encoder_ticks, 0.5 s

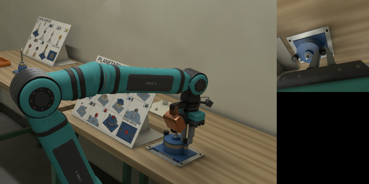R joints 72 -28 126 0 81 169, 160 -295 78, 0 0 -100, -87 -49 0, 21. Base. Camera -1027 165 696, 92 -21 -33, -20 -98 5
2864,1730,3485,2050,2975,3967,21,0,0,2048

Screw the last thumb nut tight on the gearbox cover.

2864,1730,3485,2049,2975,3971,36,0,0,2048
